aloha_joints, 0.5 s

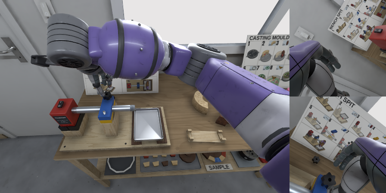R joints 106 18 -72 107 46 -115 96, 514 -16 211, 0 0 -100, 92 -40 0, 43, tips 15 18 124, 23 76 126, 6 76 125, -10 40 66. L joints 56 84 -19 116 84 -47 -17, 517 329 253, 41 9 -91, -71 66 -26, 53, tips 15 -13 124, 21 -81 126, 4 -81 125, -12 -81 122. Torso joints 428. Base. Head -22 45. Camera 163 -30 492, 65 -26 -71, -37 -93 0
[0.974, 1.464, -0.329, 2.026, 1.471, -0.822, -0.298, 0.55, 0.015, -0.013, 0.124, 0.021, -0.081, 0.126, 0.004, -0.081, 0.125, -0.012, -0.081, 0.122, 1.852, 0.314, -1.264, 1.868, 0.803, -2.012, 1.676, 0.45, 0.015, 0.018, 0.124, 0.023, 0.076, 0.126, 0.006, 0.076, 0.125, -0.010, 0.040, 0.066, 0.428, 0.000, 0.000, 0.000, -0.377, 0.792]

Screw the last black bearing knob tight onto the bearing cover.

[0.974, 1.464, -0.329, 2.026, 1.471, -0.823, -0.298, 0.56, 0.015, -0.013, 0.124, 0.021, -0.080, 0.126, 0.004, -0.081, 0.125, -0.012, -0.081, 0.122, 1.898, 0.372, -1.285, 1.713, 0.842, -1.662, 1.269, 0.47, 0.015, 0.017, 0.125, 0.023, 0.076, 0.126, 0.006, 0.077, 0.125, -0.010, 0.040, 0.066, 0.428, 0.000, 0.000, 0.000, -0.376, 0.792]
